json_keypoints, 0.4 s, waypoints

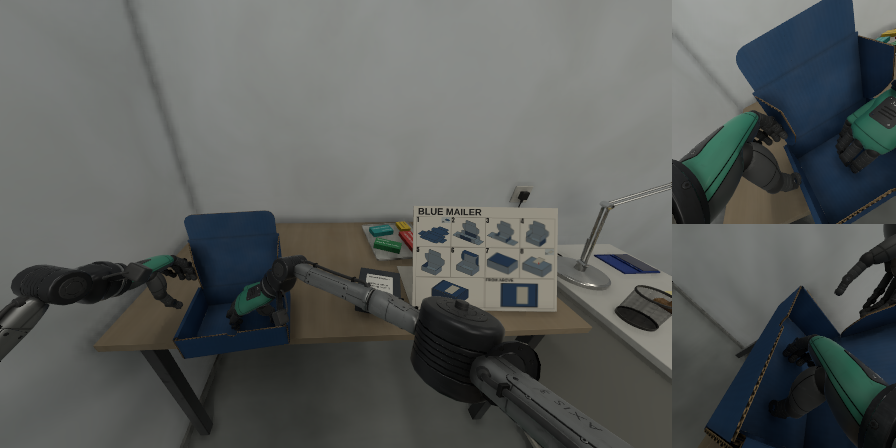R 562 156 767, 17 2 -99, -4 100 1, 72, tips 10 6 124, 21 95 125, 4 91 125, -12 93 122, -28 94 107. L 574 304 889, 20 -24 -95, -98 4 -22, 58, tips 15 -9 124, 20 -81 125, 4 -84 125, -12 -85 122, -27 -87 110. Base. Camera 160 -9 1289, 86 -9 -50, -9 -100 2
{"right": {"points": [541.3, 154.4, 885.0, 563.5, 110.5, 766.2, 559.5, 202.5, 767.1], "thumb": [10.5, 6.3, 124.2], "index": [20.8, 95.3, 124.7], "middle": [4.3, 91.4, 125.1], "ring": [-12.5, 92.7, 121.8], "little": [-27.9, 94.1, 107.4]}, "left": {"points": [550.2, 333.5, 1002.6, 536.2, 305.8, 880.3, 612.7, 302.8, 897.4], "thumb": [15.0, -9.2, 124.4], "index": [20.4, -80.8, 125.2], "middle": [4.2, -84.4, 125.3], "ring": [-12.4, -85.3, 121.6], "little": [-27.3, -86.8, 109.5]}, "base": [0.0, 0.0, 0.000]}

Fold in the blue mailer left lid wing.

{"right": {"points": [544.8, 147.2, 864.8, 565.3, 102.4, 745.8, 561.5, 195.9, 746.7], "thumb": [14.9, 2.9, 124.7], "index": [21.1, 90.9, 125.0], "middle": [4.3, 91.3, 125.1], "ring": [-12.4, 92.5, 121.8], "little": [-27.9, 94.2, 107.4]}, "left": {"points": [595.6, 273.1, 1004.2, 583.3, 260.8, 878.9, 660.7, 274.9, 895.7], "thumb": [15.2, -9.4, 124.4], "index": [21.9, -84.0, 125.2], "middle": [4.2, -83.9, 125.3], "ring": [-12.4, -85.2, 121.6]}}
